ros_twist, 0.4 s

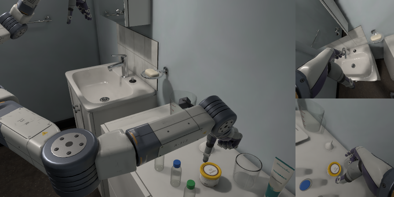R 480 -697 144, 1 9 -100, 99 -14 -1, 58, tips 15 -3 125, 16 96 126, 6 44 75, -10 40 66, -22 39 59. L 597 52 435, 0 0 -100, -100 0 0, 96, tips 15 12 123, 21 -106 124, 4 -106 125, -13 -107 122, -28 -104 102. Camera -65 -856 629, 69 53 -49, 61 -79 0

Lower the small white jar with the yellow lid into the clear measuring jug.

right_twist: {linear: {x: 0.002, y: -0.003, z: -0.065}, angular: {x: 0.00, y: 0.00, z: 0.00}}
right_gripper: {position: 0.058}
right_thumb: {thumb_x: 0.000, thumb_y: 0.000, thumb_z: 0.000}
right_index: {index_x: 0.000, index_y: 0.000, index_z: 0.000}
right_middle: {middle_x: 0.000, middle_y: 0.000, middle_z: 0.000}
right_ring: {ring_x: 0.000, ring_y: 0.000, ring_z: 0.000}
right_little: {little_x: 0.000, little_y: 0.000, little_z: 0.000}
left_twist: {linear: {x: 0.000, y: 0.000, z: 0.000}, angular: {x: 0.00, y: 0.00, z: 0.00}}
left_gripper: {position: 0.096}
left_thumb: {thumb_x: 0.000, thumb_y: 0.000, thumb_z: 0.000}
left_index: {index_x: 0.000, index_y: 0.000, index_z: 0.000}
left_middle: {middle_x: 0.000, middle_y: 0.000, middle_z: 0.000}
left_ring: {ring_x: 0.000, ring_y: 0.000, ring_z: 0.000}
left_little: {little_x: 0.000, little_y: 0.000, little_z: 0.000}
